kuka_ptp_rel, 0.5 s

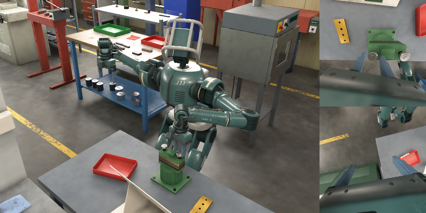R joints 149 72 -110 115 -57 115 -132, 308 -330 1165, 0 0 -100, 0 100 0, 110. L joints 101 63 -89 113 99 -98 -141, 408 280 1007, 0 1 -100, -21 -98 -1, 41. Torso joints 366. Base. Camera 1287 913 1867, -66 -57 -50, -65 76 0

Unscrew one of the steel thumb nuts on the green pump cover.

L: PTP_REL {A1 -0.98, A2 0.56, A3 -0.17, A4 0.36, A5 -0.74, A6 1.24, A7 -0.28}
L: GRIP(1.4)
